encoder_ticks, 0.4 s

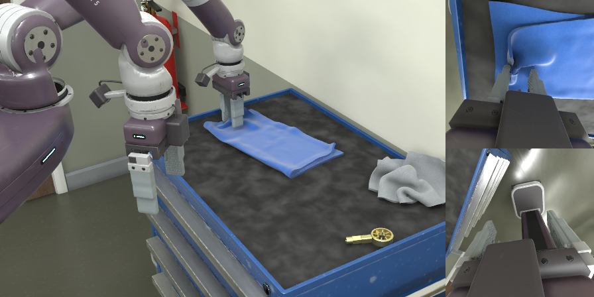R joints -41 31 0 114 0 36 41, 344 63 225, 0 0 -100, 0 -100 0, 94. L joints 67 72 6 62 0 40 -17, 264 660 30, 0 -1 -100, 76 -65 1, 35. Torso joints 930. Camera 685 -619 708, -29 82 -49, 95 30 -6
1577,2398,2047,3341,2049,2455,2518,94,2807,2870,2116,2753,2051,2508,1849,35,930

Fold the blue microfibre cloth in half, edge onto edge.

1577,2398,2047,3341,2049,2454,2518,94,2808,2881,2113,2742,2054,2513,1846,35,930
